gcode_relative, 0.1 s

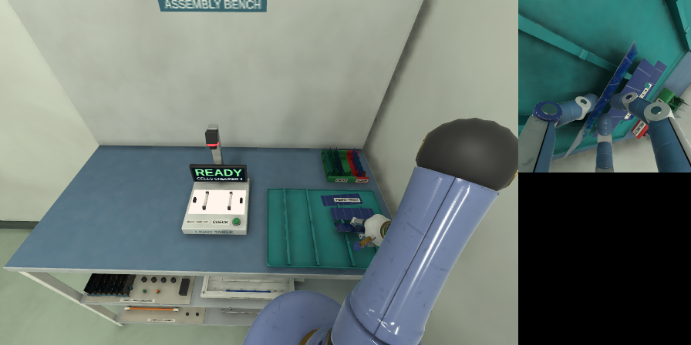R 437 -189 44, 57 12 -81, 82 -2 58, 17, tips 0 -16 147, 14 8 147, -15 9 147. Base. Head 0 46. Camera 21 151 736, 70 0 -72, 0 -100 0

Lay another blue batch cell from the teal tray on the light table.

G91 G1 X0.9 Y-0.4 Z1.6 A0.0 B0.0 C0.0 S7.2
M100 (thumb) 0.0 1.3 0.0
M100 (index) -1.2 -0.7 0.0
M100 (middle) 1.5 -0.3 0.0
